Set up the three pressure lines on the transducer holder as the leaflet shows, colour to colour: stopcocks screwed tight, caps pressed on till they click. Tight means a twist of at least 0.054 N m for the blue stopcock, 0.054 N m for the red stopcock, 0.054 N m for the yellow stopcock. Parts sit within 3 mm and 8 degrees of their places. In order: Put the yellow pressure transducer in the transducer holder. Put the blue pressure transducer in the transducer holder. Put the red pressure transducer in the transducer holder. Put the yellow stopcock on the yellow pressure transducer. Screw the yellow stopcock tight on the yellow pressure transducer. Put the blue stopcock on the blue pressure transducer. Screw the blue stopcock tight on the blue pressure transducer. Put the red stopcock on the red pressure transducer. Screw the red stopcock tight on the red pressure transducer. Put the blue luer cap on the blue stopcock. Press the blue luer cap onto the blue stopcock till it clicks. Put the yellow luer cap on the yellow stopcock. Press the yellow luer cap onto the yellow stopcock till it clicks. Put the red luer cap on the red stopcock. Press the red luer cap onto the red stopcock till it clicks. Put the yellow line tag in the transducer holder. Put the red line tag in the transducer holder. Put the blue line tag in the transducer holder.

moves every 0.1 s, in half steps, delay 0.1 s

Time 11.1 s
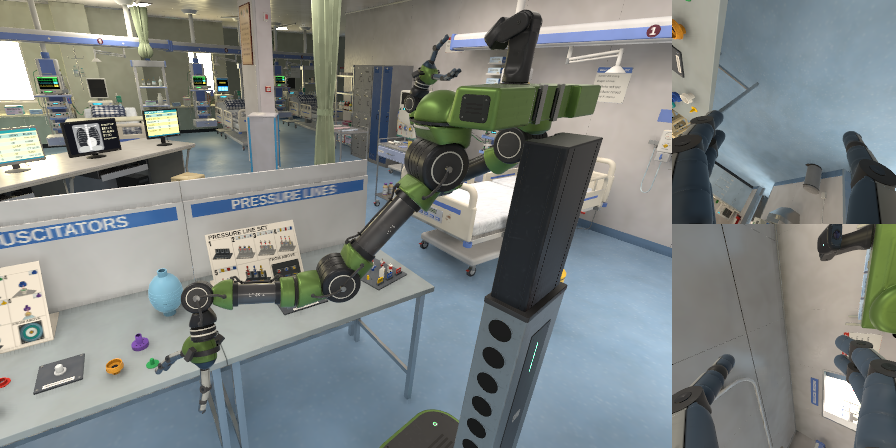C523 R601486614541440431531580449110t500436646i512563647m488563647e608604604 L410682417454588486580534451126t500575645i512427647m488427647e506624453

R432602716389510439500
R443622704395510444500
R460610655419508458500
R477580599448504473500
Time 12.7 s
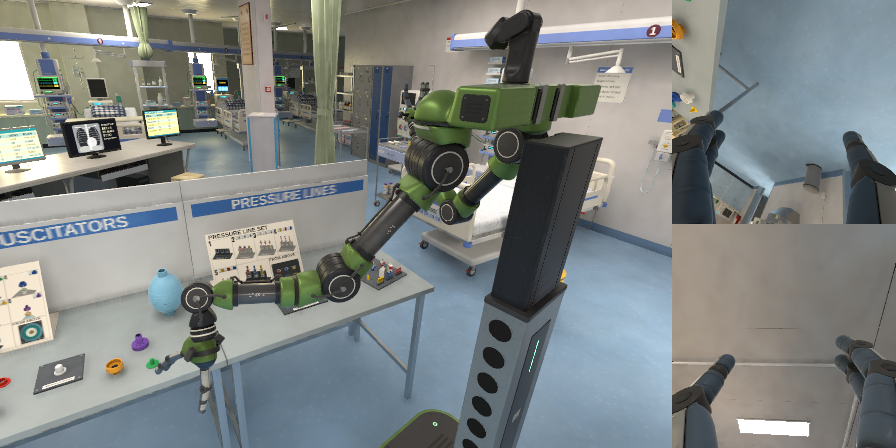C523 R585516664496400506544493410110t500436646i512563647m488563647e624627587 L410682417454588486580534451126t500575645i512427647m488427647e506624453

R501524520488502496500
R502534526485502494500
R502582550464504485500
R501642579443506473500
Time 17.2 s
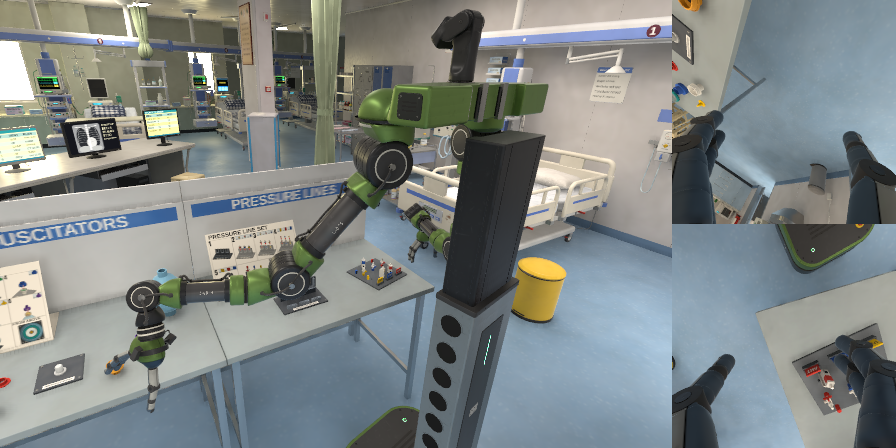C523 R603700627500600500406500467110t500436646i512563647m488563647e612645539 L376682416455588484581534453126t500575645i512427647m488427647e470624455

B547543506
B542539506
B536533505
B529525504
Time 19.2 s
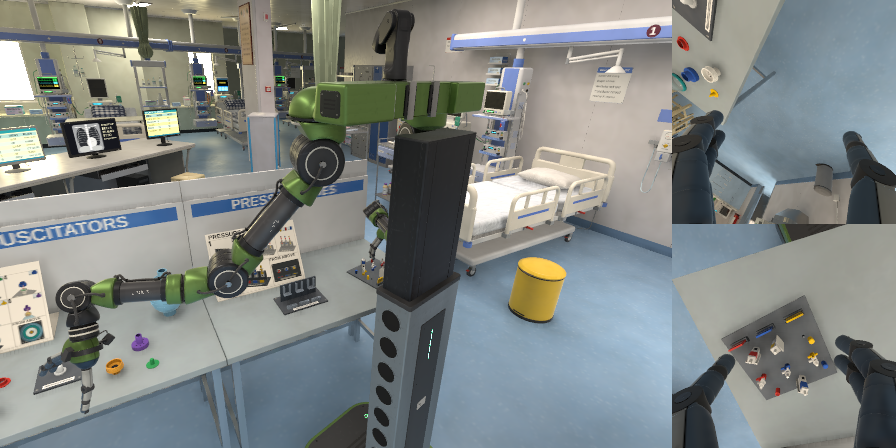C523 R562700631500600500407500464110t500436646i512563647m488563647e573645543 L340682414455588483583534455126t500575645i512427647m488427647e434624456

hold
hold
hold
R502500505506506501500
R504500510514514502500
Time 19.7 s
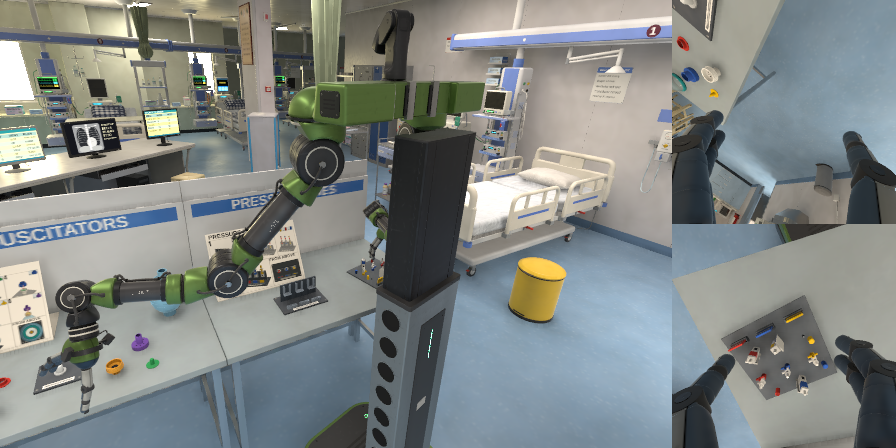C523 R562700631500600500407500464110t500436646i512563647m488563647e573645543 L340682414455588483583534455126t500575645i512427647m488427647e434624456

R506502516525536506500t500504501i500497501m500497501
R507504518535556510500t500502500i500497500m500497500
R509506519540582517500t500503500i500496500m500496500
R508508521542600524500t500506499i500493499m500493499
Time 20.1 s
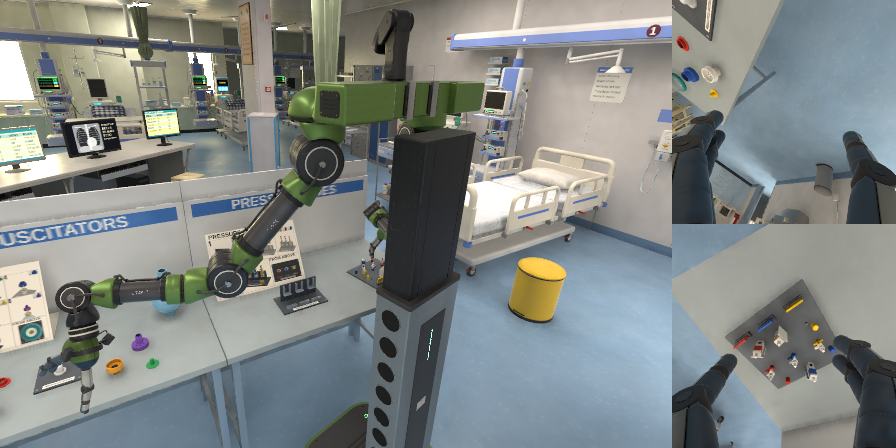C523 R562700634498599513402501482105t500439646i512561647m488561647e573645542 L340682414455588483583534455126t500575645i512427647m488427647e434624456

R509510519536612533500t500510500i500489500m500489500
R508512517530616537500t500511500i500489500m500489500
R508512517521618542500t500511500i500488500m500488500
R507512514514620545500t500511500i500488500m500488500
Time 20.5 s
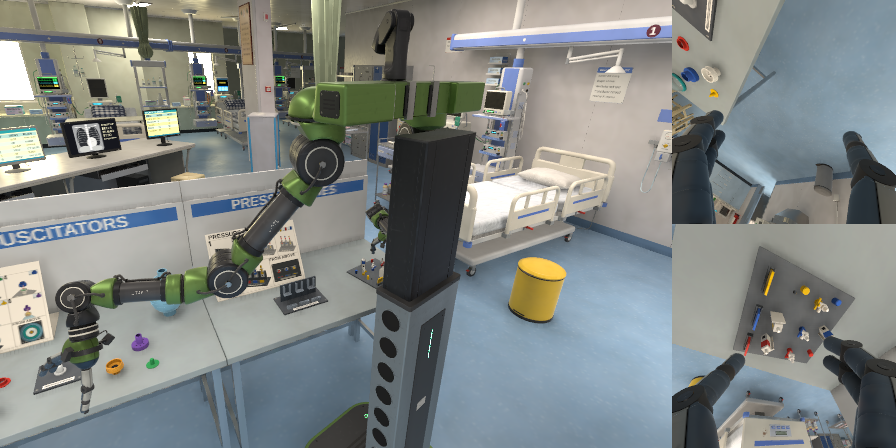C523 R563702637496594534409483537083t500449646i512549647m488549647e573645542 L340682414455588483583534455126t500575645i512427647m488427647e434624456

R507510514507620549500t500511500i500488500m500488500
R508512512500620550500t500511500i500488500m500488500
R508512512498618551500t500511500i500490500m500490500
R506512511495618552500t500505499i500496499m500496499
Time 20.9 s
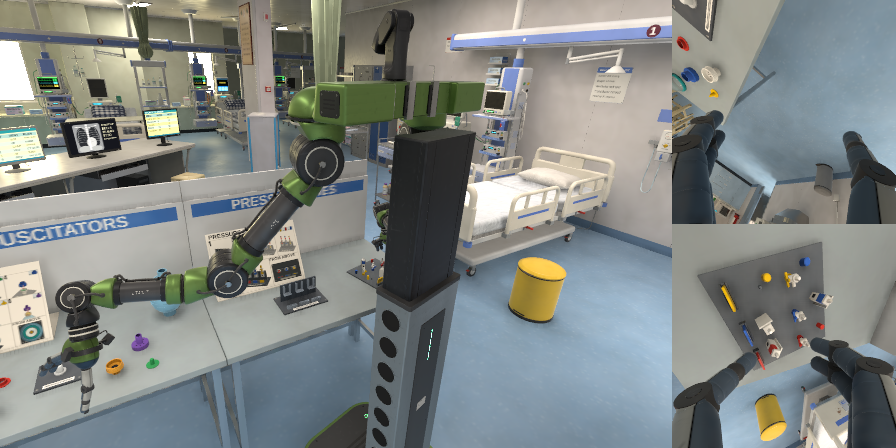C523 R563703640497591541455462581055t500463646i512535647m488535647e572645546 L340682414455588483583534455126t500575645i512427647m488427647e434624456

R506512511495618552500t500503500i500497500m500497500
R504512510493618553500t500506500i500495500m500495500
R505514509491618553500t500505500
R505516509487618551500t500505500i500495500m500495500
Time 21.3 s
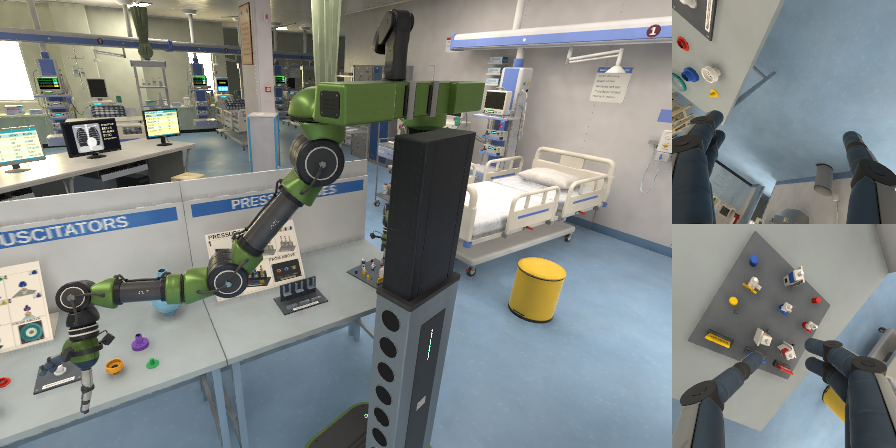C523 R564705641497591541522461589042t500469646i512529647m488529647e571645548 L340682414455588483583534455126t500575645i512427647m488427647e434624456

R503516508482620547500i500499500m500499500
R503516508479620545500t500508498i500494499m500494499
R503518508472620540500t500503500i500497500m500497500
R503520508468620534500t500506498i500496499m500496499
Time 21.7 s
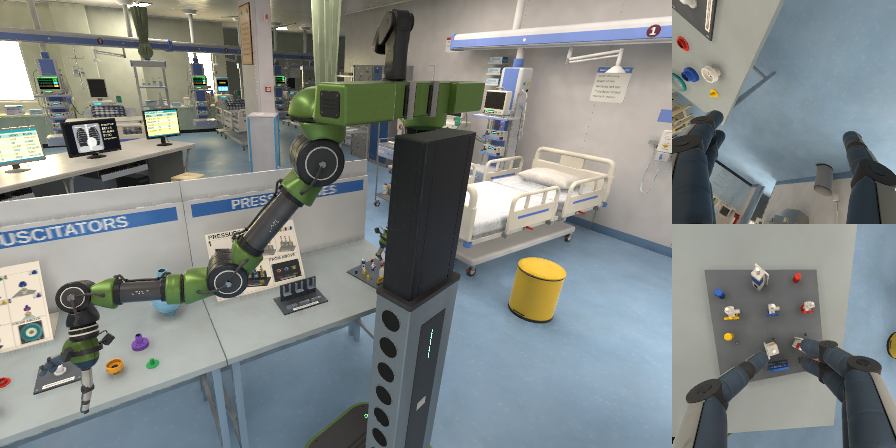C523 R564708643498594534578480559032t500476645i512525646m488525646e571645549 L340682414455588483583534455126t500575645i512427647m488427647e434624456

R502522510462614527500t500498501i500500501m500500501
R502524510461608520500
R501524509460592513500
R500524504465574507500t500499500
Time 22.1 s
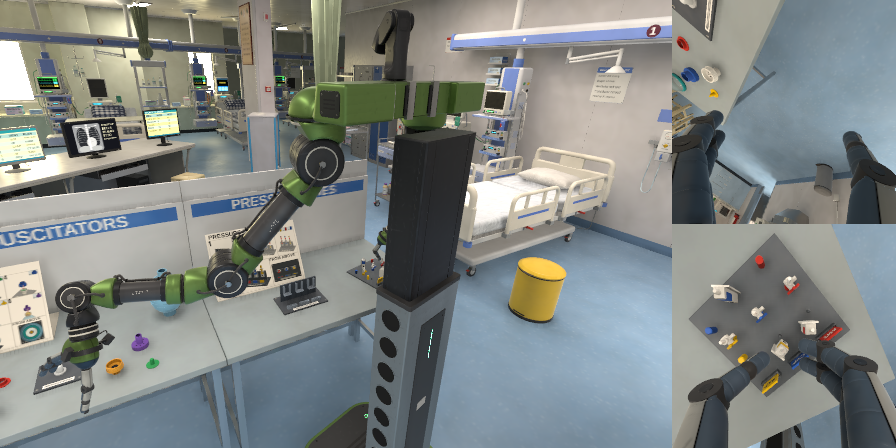C523 R564712644500599515600499505031t500475645i512524647m488524647e572645551 L340682414455588483583534455126t500575645i512427647m488427647e434624456

R501524503472548503500
R502524501482528501500
R503522499
hold
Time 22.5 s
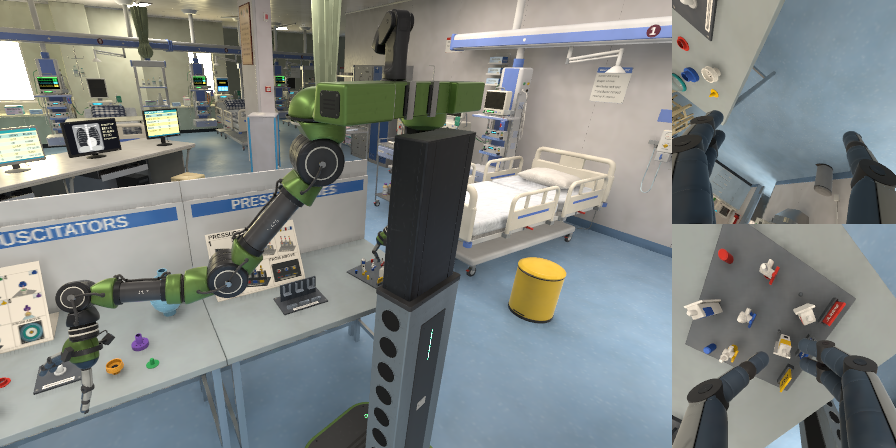C523 R564715644500600500598500478032t500475645i512524647m488524647e572645555 L340682414455588483583534455126t500575645i512427647m488427647e434624456

hold
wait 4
R504500500
R506500501
hold
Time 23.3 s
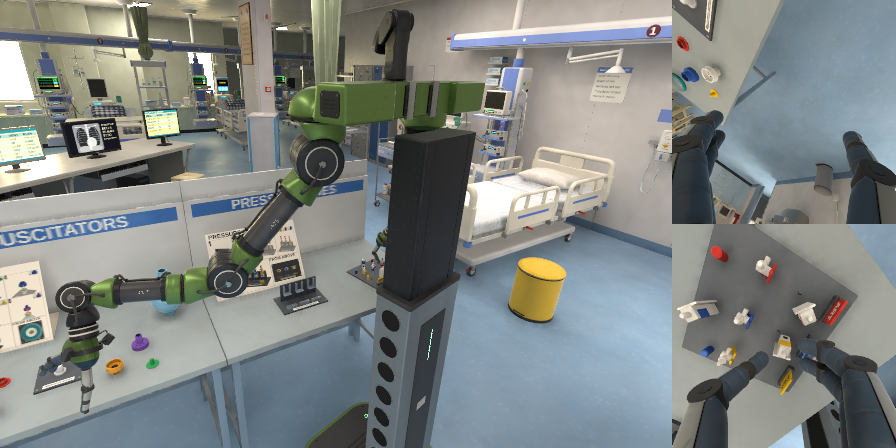C523 R564717644500600500597500477032t500475645i512524647m488524647e572645556 L340682414455588483583534455126t500575645i512427647m488427647e434624456

hold
hold
hold
R502514501
R502530501500502500500t500504500i500495499m500495499
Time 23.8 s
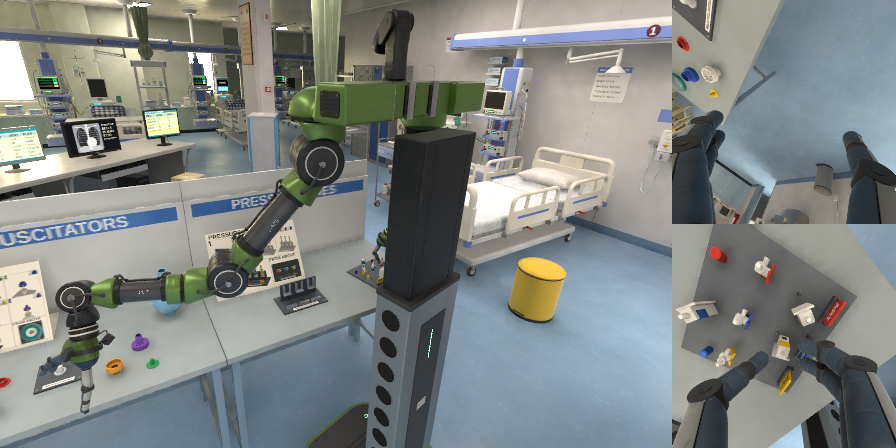C523 R564717644500600500597500477032t500475645i512524647m488524647e572645556 L340682414455588483583534455126t500575645i512427647m488427647e434624456

R502540501t500505500
R502540501t500508500i500492500m500492500
R503532499t500501500i500499500m500499500
R503522499t500504499i500496499m500496499
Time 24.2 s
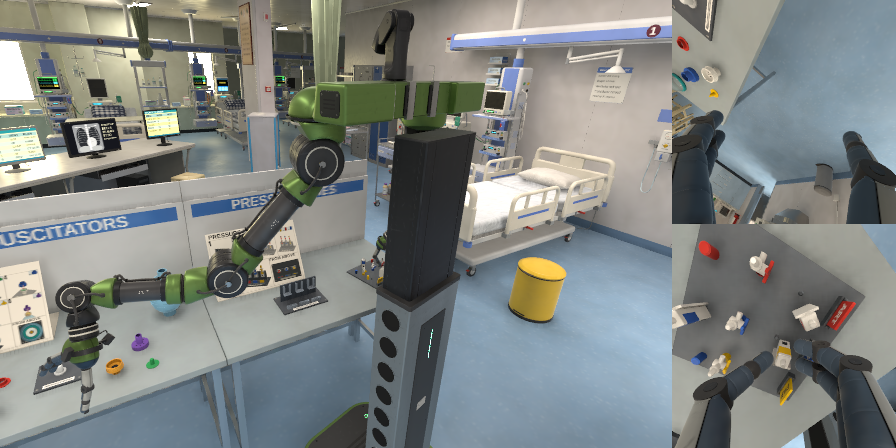C523 R564722644500600499597500477020t500481645i512518647m488518647e572644557 L340682414455588483583534455126t500575645i512427647m488427647e434624456

Rt500505500i500495500m500495500
Rt500504500i500496500m500496500
Rt500504501i500496501m500496501
Rt500501500i500499500m500499500
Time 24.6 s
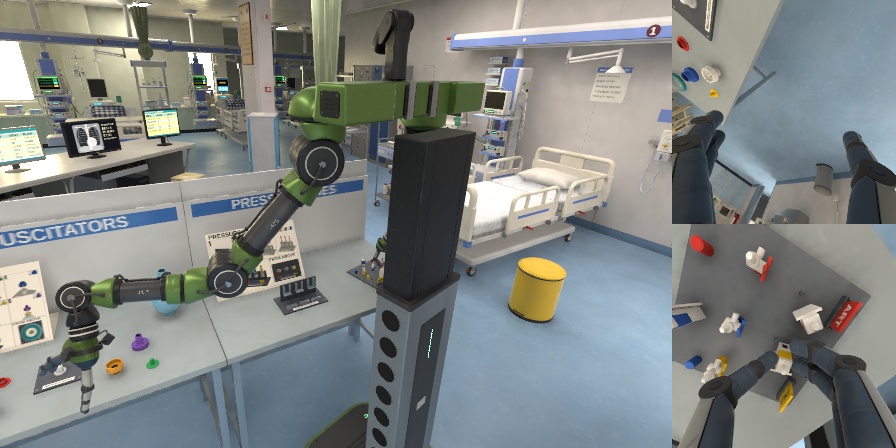C523 R564724644500600499597500476012t500485645i512514646m488515647e572644558 L340682414455588483583534455126t500575645i512427647m488427647e434624456

Rt500505498i500497499m500496499
Rt500509496i500494497m500493497
Rt500509496i500494497m500492496
Rt500508497i500494498m500490496
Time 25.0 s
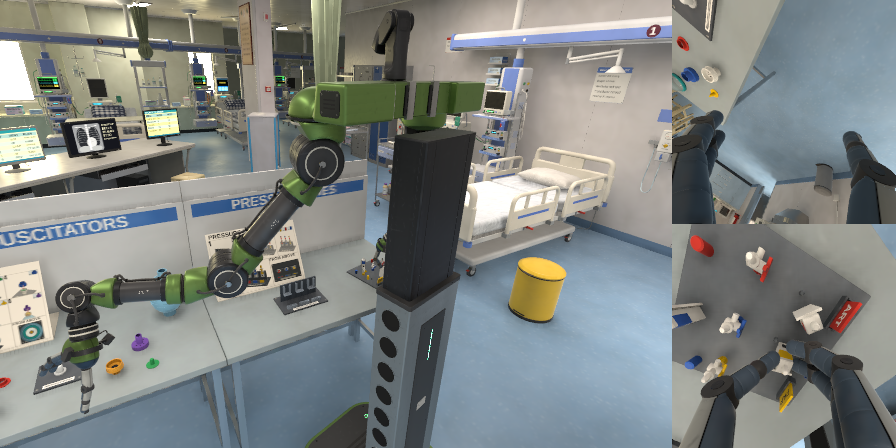C523 R564724644500600499597500476007t500488644i512510645m488514647e572644558 L340682414455588483583534455126t500575645i512427647m488427647e434624456

hold
Rm500489496
hold
hold
R502484501
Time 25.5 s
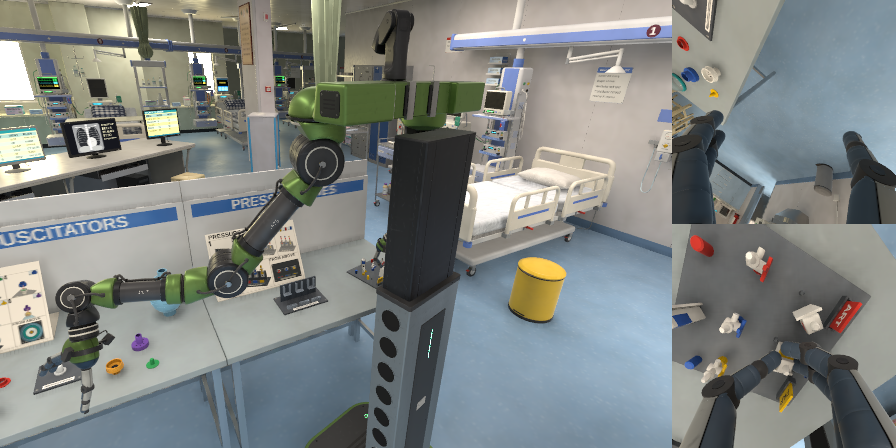C523 R564724644500600500597500476004t500489644i512505644m488515647e572644558 L340682414455588483583534455126t500575645i512427647m488427647e434624456

R499466497502498501500
R485442489510490502500
R469426476518476503500
R447422462529450504500
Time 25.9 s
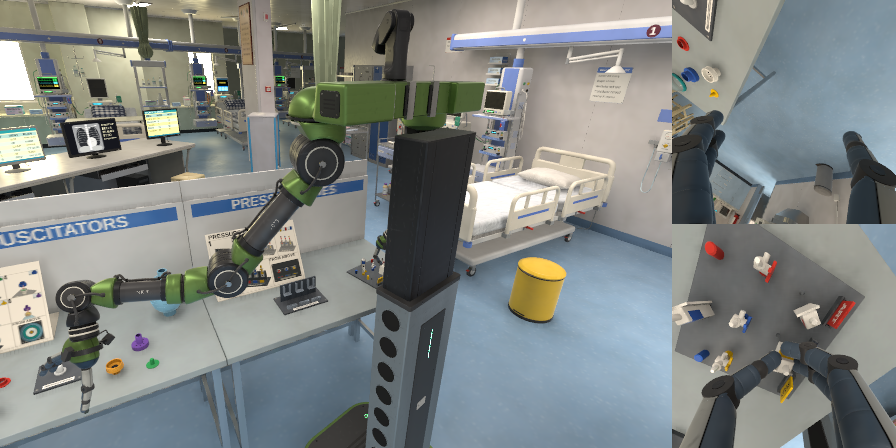C523 R563719644500600502598500479004t500489644i512505644m488515647e572645556 L340682414455588483583534455126t500575645i512427647m488427647e434624456

R429426452538424503500
R421440447540402502500
R420454448542390498500
R425466451539384495500
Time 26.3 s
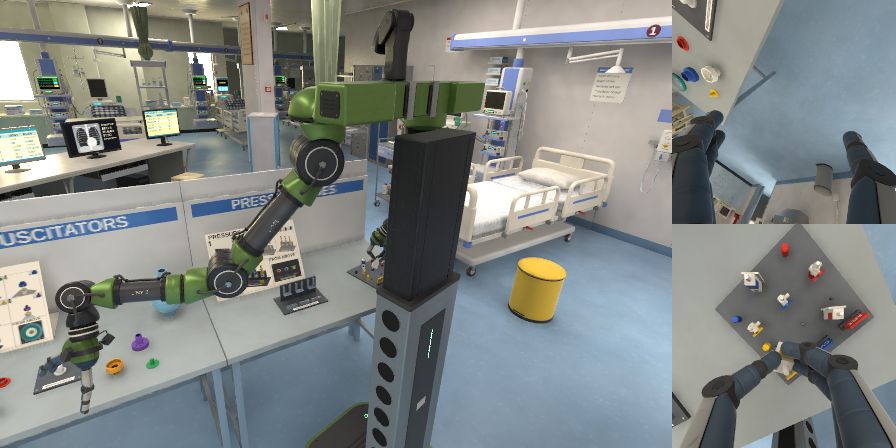C523 R553708637495598520598502517004t500489644i512505644m488515647e571645545 L340682414455588483583534455126t500575645i512427647m488427647e434624456

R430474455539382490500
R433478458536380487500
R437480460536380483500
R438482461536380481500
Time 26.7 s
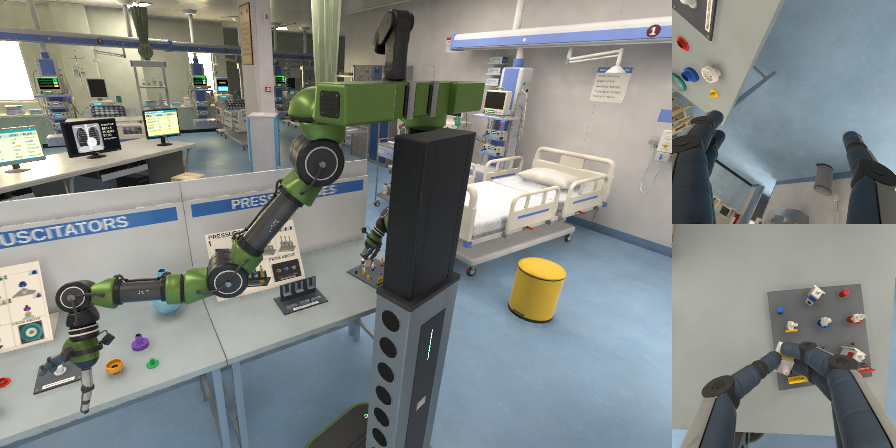C523 R541704631483593533570487571004t500489644i512505644m488515647e572645539 L340682414455588483583534455126t500575645i512427647m488427647e434624456

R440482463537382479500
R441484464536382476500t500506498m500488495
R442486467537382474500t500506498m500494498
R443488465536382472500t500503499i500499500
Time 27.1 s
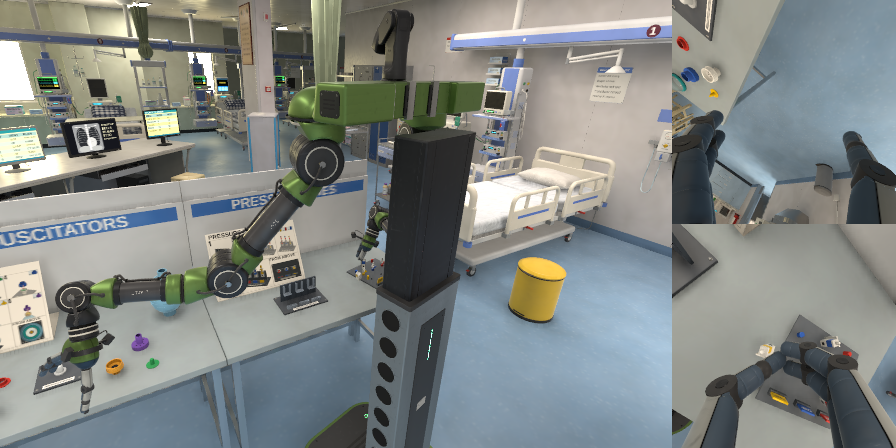C523 R531701625472588537513465593000t500494642i512505644m488505643e574644538 L340682414455588483583534455126t500575645i512427647m488427647e434624456

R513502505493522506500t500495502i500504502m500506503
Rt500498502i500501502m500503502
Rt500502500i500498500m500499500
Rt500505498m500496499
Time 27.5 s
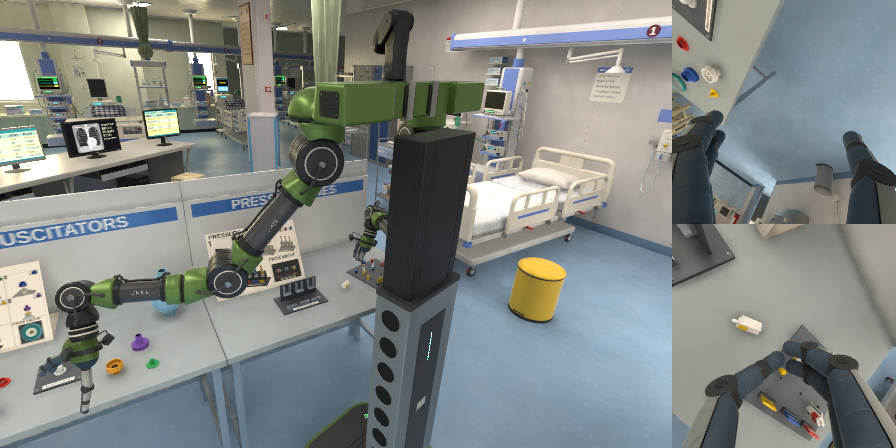C523 R530701625471588538507463592000t500492644i512507645m488508645e574644538 L340682414455588483583534455126t500575645i512427647m488427647e434624456

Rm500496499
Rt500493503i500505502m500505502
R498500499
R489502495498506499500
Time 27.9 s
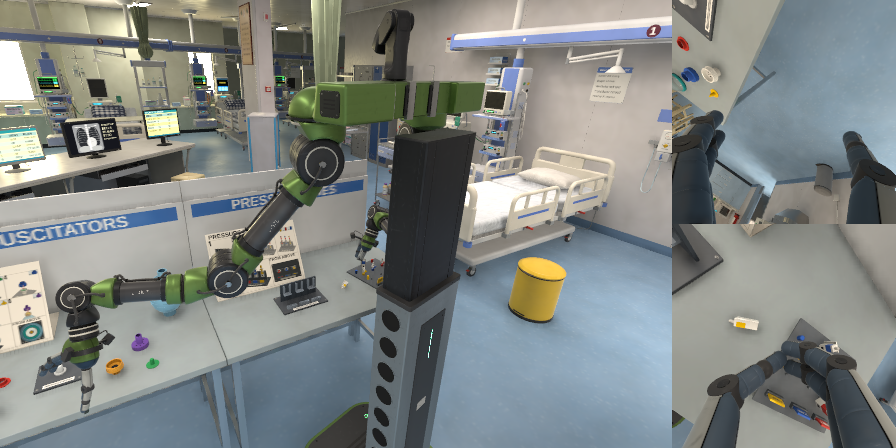C523 R532701625472588538515465593000t500492644i512507646m488508645e574644538 L340682414455588483583534455126t500575645i512427647m488427647e434624456

R475504492497516501500t500494501i500506501m500505501
R461510485495536502500i500505500
R451516481492560503500t500495500i500506500m500505500
R448524480491584505500t500492500i500508500m500508500
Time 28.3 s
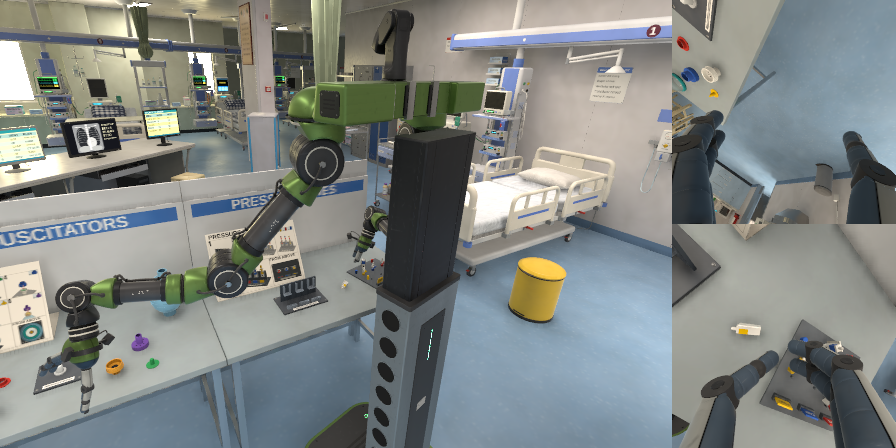C523 R527702624476589539525467591011t500485646i512513647m488513647e575644538 L340682414455588483583534455126t500575645i512427647m488427647e434624456

R450530479492600508500t500495500i500505500m500505500
R454536480497610512500t500490500i500510500m500511500
R460538483503614514500t500496500i500505500m500505500
R468542484509610515500t500492500i500509500m500509500
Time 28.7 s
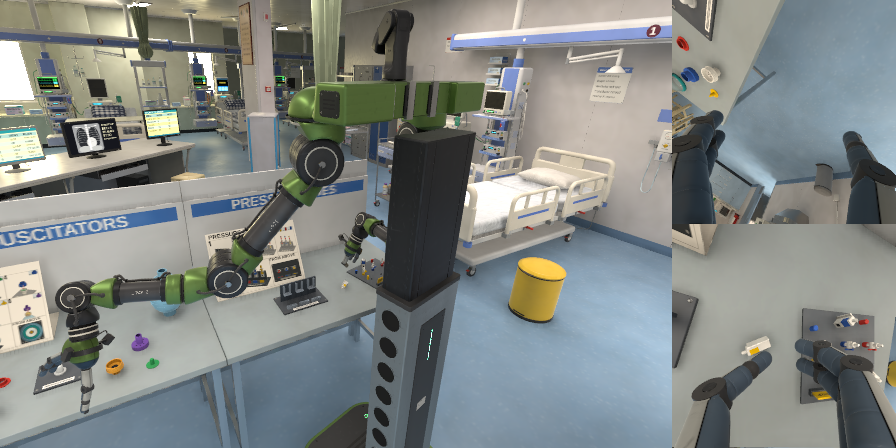C523 R520707622495590544567471568028t500476646i512522647m488522647e578644536 L340682414455588483583534455126t500575645i512427647m488427647e434624456

R473542486513602514500
R479540489518592514500
R482540492521582513500
R483540493521572513500
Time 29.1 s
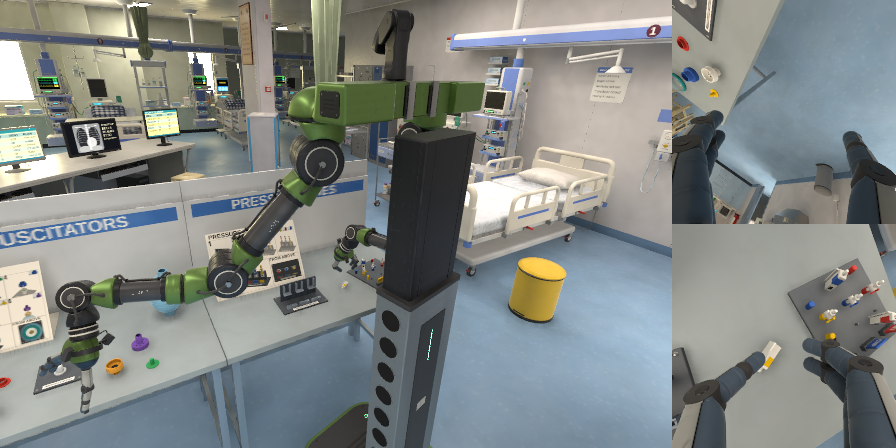C523 R516713620515587547594472521041t500470646i512529647m488529647e582644536 L340682414455588483583534455126t500575645i512427647m488427647e434624456

R485540494521562513500
R487546495521552513500
R489550495518542510500
R495548496512528507500
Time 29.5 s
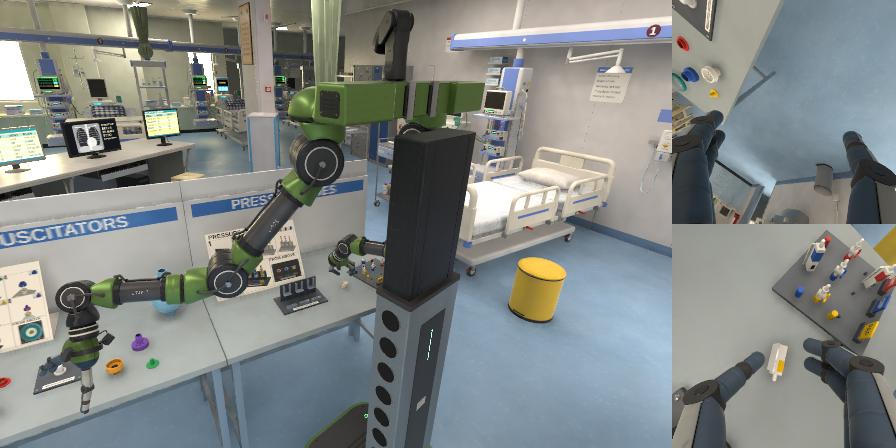C523 R514720619527583549596477486042t500470646i512529647m488529647e582644539 L340682414455588483583534455126t500575645i512427647m488427647e434624456

R497538497
R501526498
hold
hold
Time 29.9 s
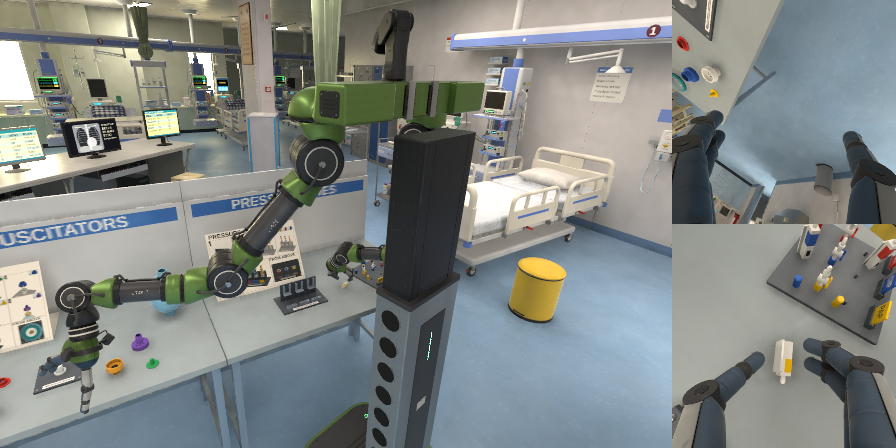C523 R513726619529582550595480476042t500470646i512529647m488529647e580644542 L340682414455588483583534455126t500575645i512427647m488427647e434624456

hold
hold
R503508497503496499500t500505500i500495500m500495500
R503516493504490500500
R502526490507484499500t500501500i500499500m500499500
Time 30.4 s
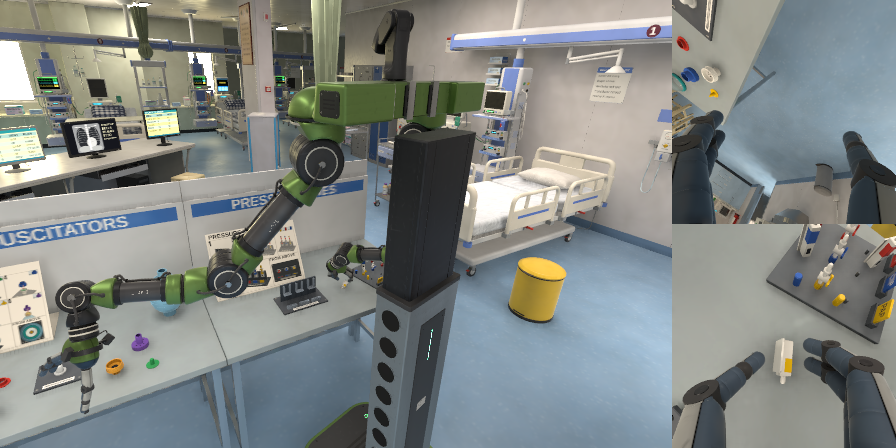C523 R513727619529582550595480476040t500471646i512528647m488528647e580644542 L340682414455588483583534455126t500575645i512427647m488427647e434624456

R505532489508482497500t500505499i500496499m500497499
R503534493507484499500t500501500i500498500m500498500
R504532495t500504500i500496500m500496500
R503524497t500502500i500498500m500499500
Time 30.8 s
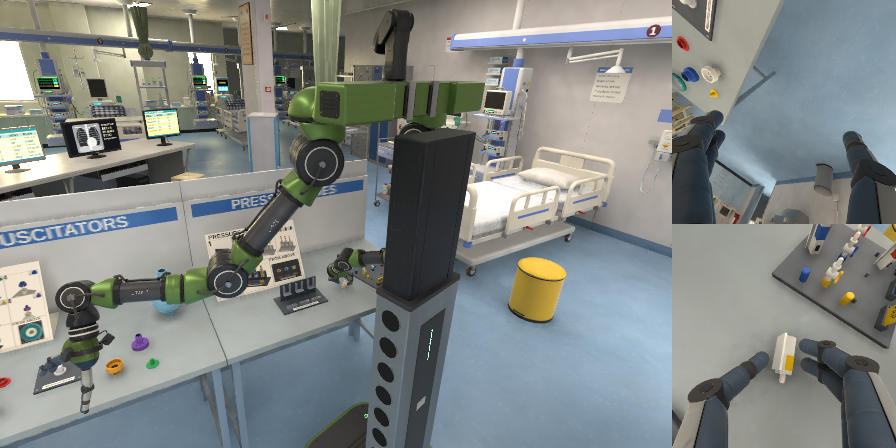C523 R514731617526579555597480484031t500476645i512524646m488524646e581644542 L340682414455588483583534455126t500575645i512427647m488427647e434624456

R503516499t500507498i500495499m500496499
Rt500502500i500499500m500499500
Rt500499500m500499500
Rt500497501
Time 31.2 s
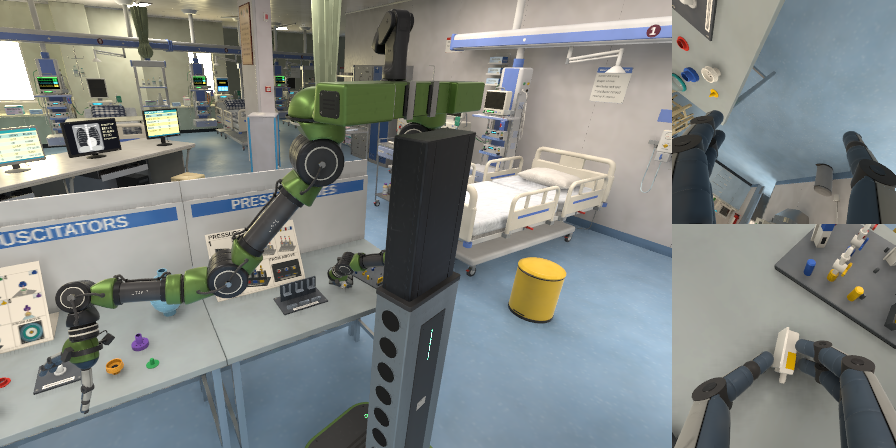C523 R514734617525579556597480486023t500481645i512520646m488521646e580644542 L340682414455588483583534455126t500575645i512427647m488427647e434624456

Rt500502501i500496500m500497500
Rm500496500
Rt500504500i500495500
Rt500504500i500495500m500496500
Rt500501500i500500501m500496500
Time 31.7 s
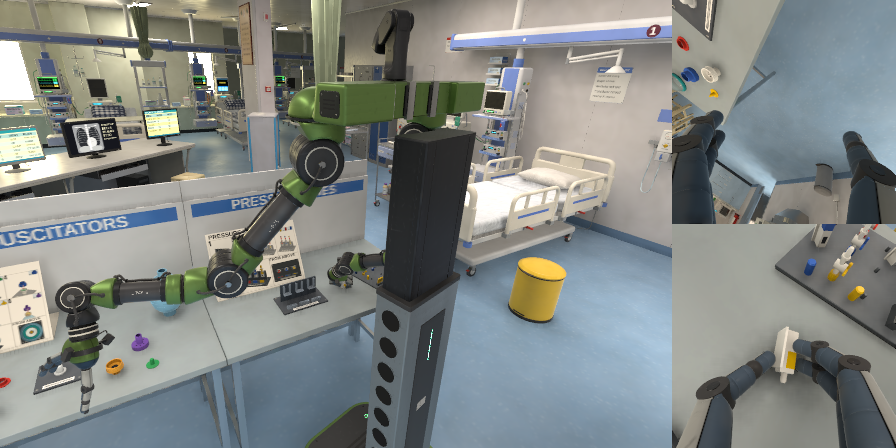C523 R513734617524579556597480486018t500482645i512518647m488518646e580644542 L340682414455588483583534455126t500575645i512427647m488427647e434624456

Ri500499500m500499500
Rt500504498i500496498m500498499
Rt500508497i500493497m500495498
Rt500511496i500491497m500493498
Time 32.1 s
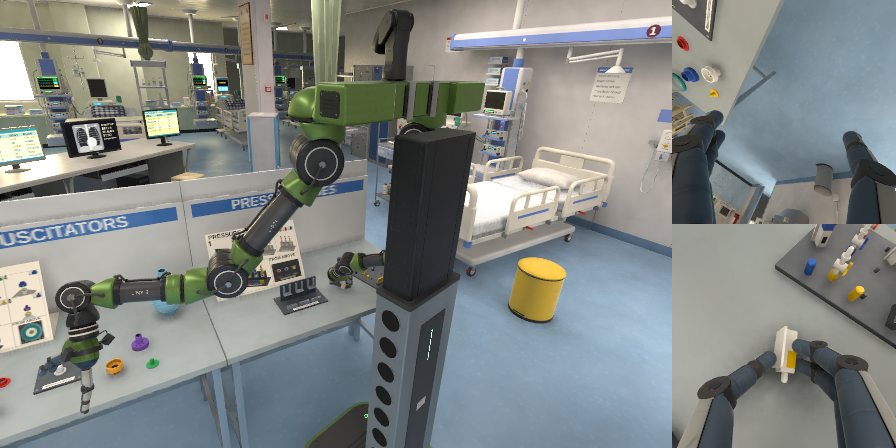C523 R514734617525579556597480486016t500483645i512517647m488517646e580644542 L340682414455588483583534455126t500575645i512427647m488427647e434624456

Rt500508497i500492497m500495498
Rt500506498i500493498m500496499
hold
hold
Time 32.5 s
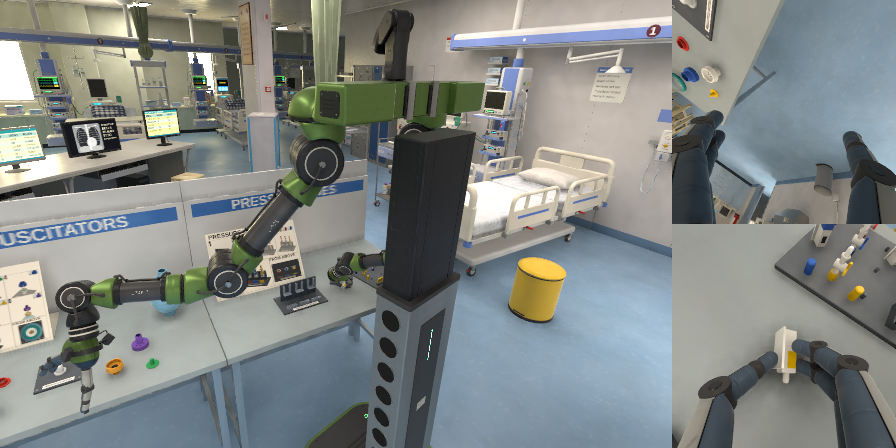C523 R514734617525579556597480486014t500485645i512517647m488517646e580644542 L340682414455588483583534455126t500575645i512427647m488427647e434624456

Rm500495498
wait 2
R503486499499502502500
R503472499495502507500
R504466500486506522500
R506470501477512538500
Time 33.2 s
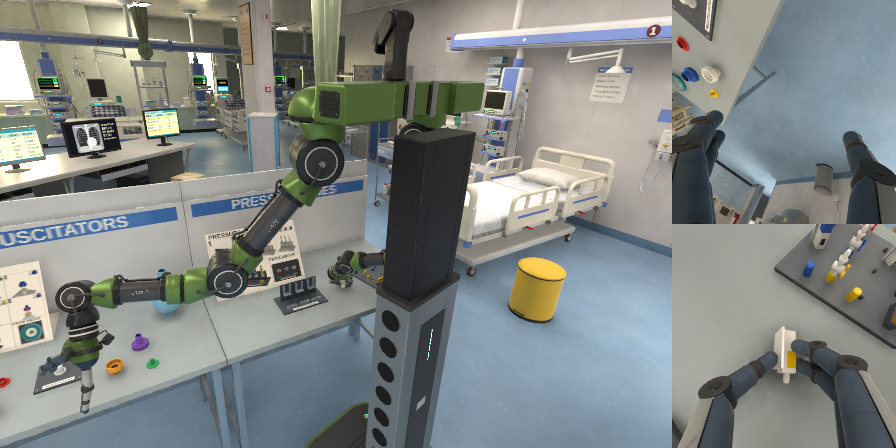C523 R513732617524580555597481485014t500485645i512516647m488517646e581644541 L340682414455588483583534455126t500575645i512427647m488427647e434624456

R506478501471516548500
R508482501468518554500
R507486503466520555500
R508488501463522556500
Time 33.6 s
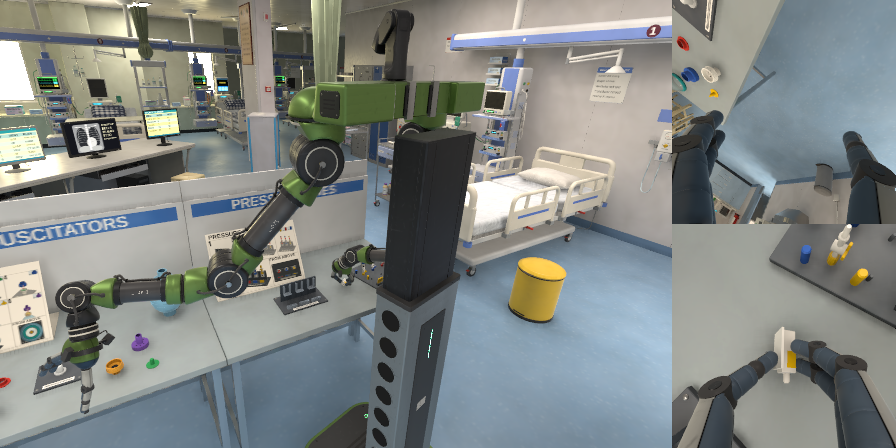C523 R514729616507591541598502479014t500485645i512516647m488517646e584643536 L340682414455588483583534455126t500575645i512427647m488427647e434624456

R506488502454526561500
R506486501445528568500
R508484501433534576500
R508482501422536582500
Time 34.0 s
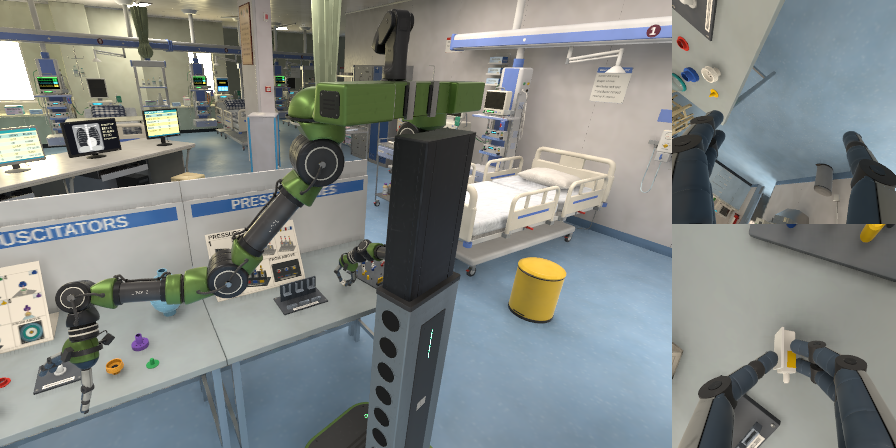C523 R514728616481597518589524462013t500485645i512515647m488517646e582643532 L340682414455588483583534455126t500575645i512427647m488427647e434624456

R509484499415536581500
R510486498413534576500m500494498
R511488494421528564500i500499499m500492497
R510492491431520551500i500501500
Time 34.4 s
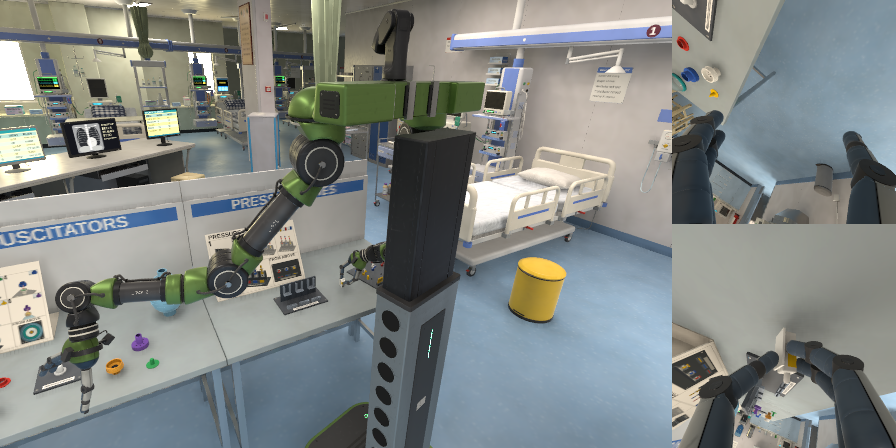C523 R515726615443581485566534433011t500486644i512511645m488517646e574644536 L340682414455588483583534455126t500575645i512427647m488427647e434624456

R508502491451512533500
R506510492470506520500m500493498
R505512493
R503510497
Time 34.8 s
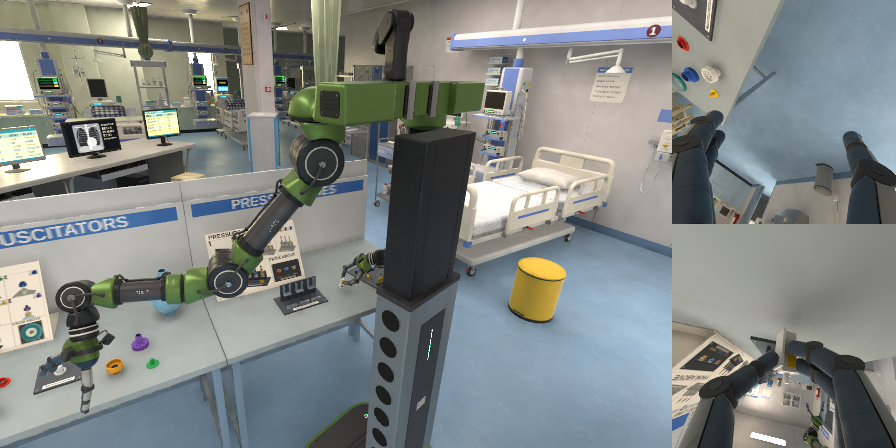C523 R515726613428563470555526421011t500486644i512512645m488517646e571645545 L340682414455588483583534455126t500575645i512427647m488427647e434624456

hold
hold
hold
hold
R500502500501500494500
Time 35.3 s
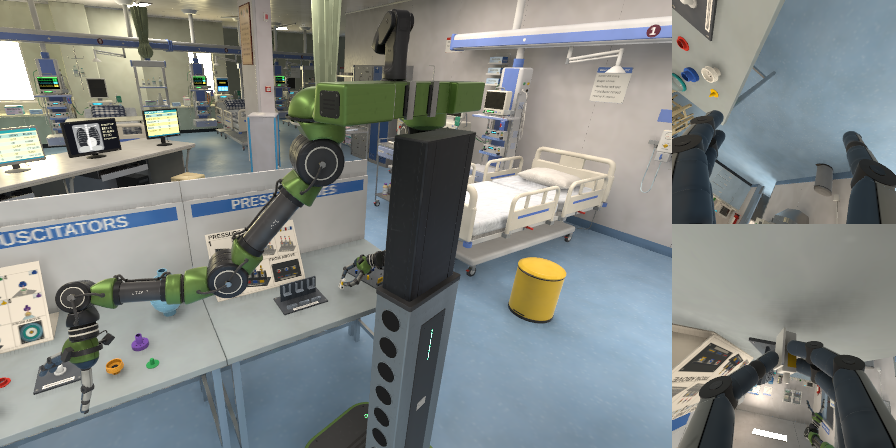C523 R515727613428562470555526421011t500486644i512512645m488517646e571645547 L340682414455588483583534455126t500575645i512427647m488427647e434624456

R496502500499500482500
R490504498500500470500
R487504499499500461500
R490506498501502466500
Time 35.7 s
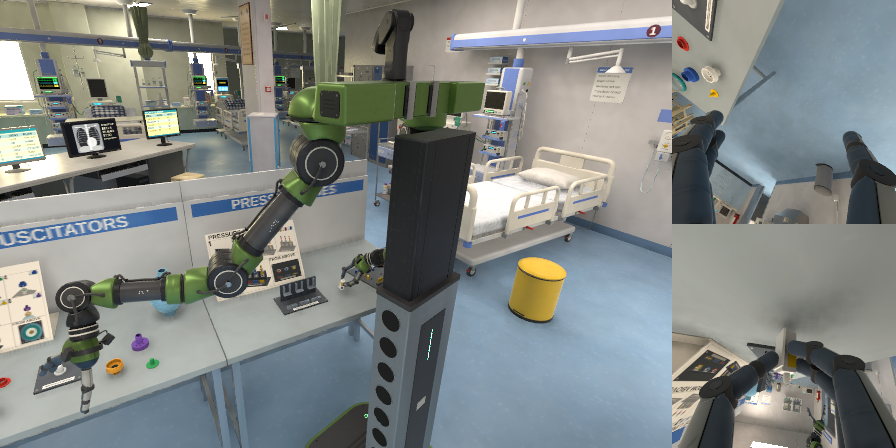C523 R514727613434568469557520421011t500486644i512512645m488517646e572645545 L340682414455588483583534455126t500575645i512427647m488427647e434624456

R496506500501502477500
R499508502
R502508501i500498500
R502508501t500502500i500500501m500495499
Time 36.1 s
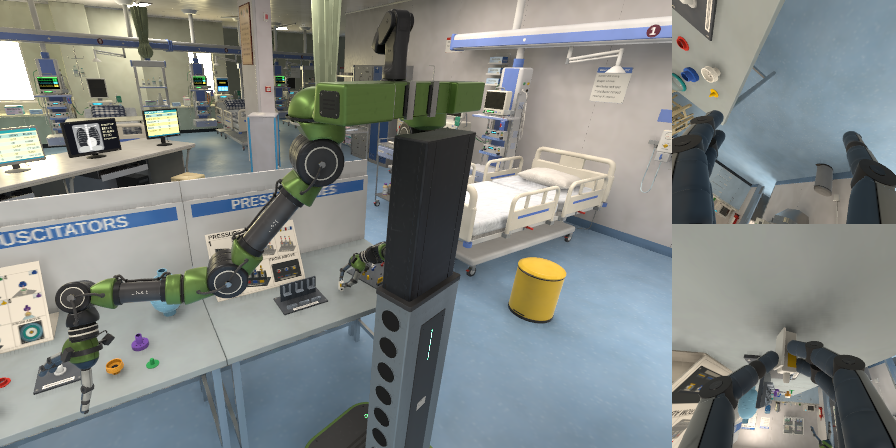C523 R513729613443577470559513420011t500486644i512512645m488517646e572645543 L340682414455588483583534455126t500575645i512427647m488427647e434624456

R503506499m500494498
R502506501t500504499i500499500m500493498
R503500499i500499499m500495498
R502498501m500494498
hold
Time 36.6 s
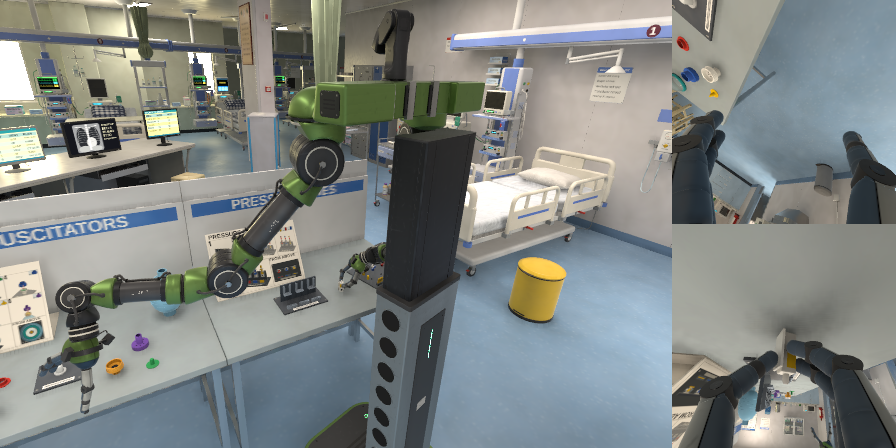C523 R513730613443577470559512420011t500485645i512511645m488517646e572645543 L340682414455588483583534455126t500575645i512427647m488427647e434624456

hold
hold
hold
hold
Rt500502499m500497499
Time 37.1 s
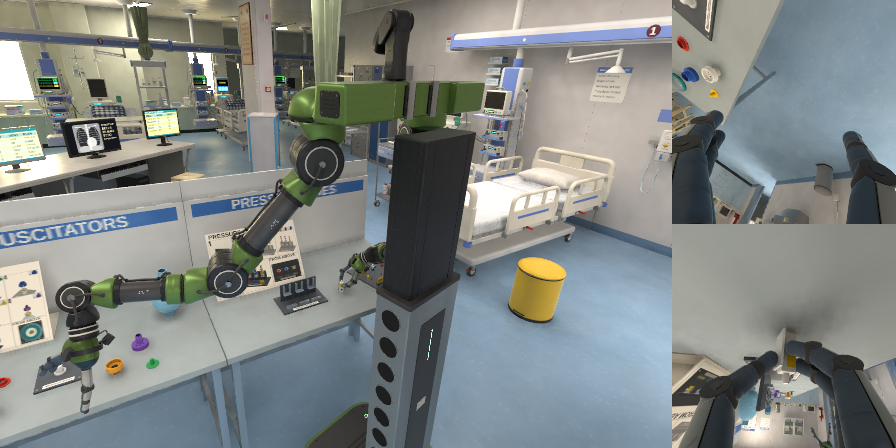C523 R513729613443577470559512420011t500485645i512511645m488517646e572645543 L340682414455588483583534455126t500575645i512427647m488427647e434624456

Rt500499500m500501500
Rt500498500i500502500m500502500
R503498499t500497500i500504500m500503500
Rt500496500i500505500m500504500
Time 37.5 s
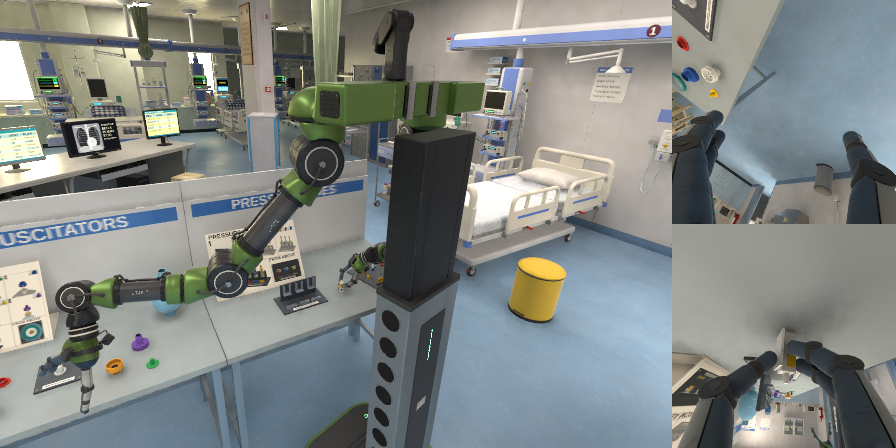C523 R513729613443577470559512420014t500484645i512512645m488518646e572645543 L340682414455588483583534455126t500575645i512427647m488427647e434624456

Rt500492500i500510501m500507500
Rt500493500i500509501m500504500
Rt500495500i500508501
hold
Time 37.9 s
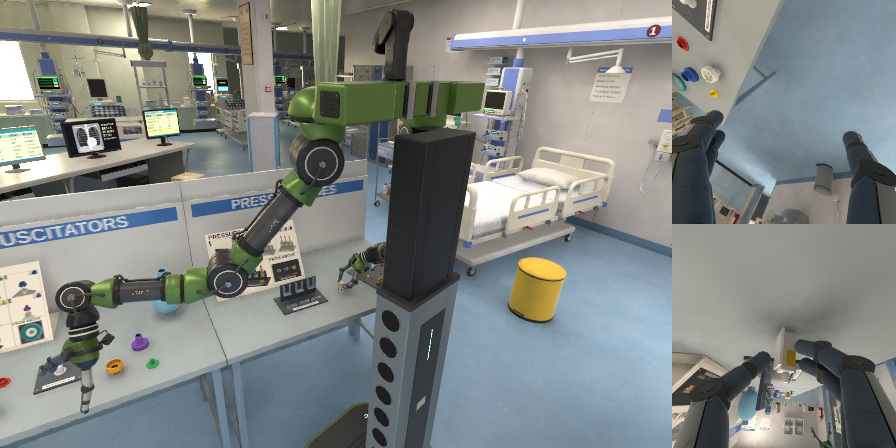C523 R513729613443577470559512420029t500476645i512521646m488524646e572645543 L340682414455588483583534455126t500575645i512427647m488427647e434624456

Rm500501501
hold
Rt500499500
Ri500501501
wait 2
R502486501
R503470499
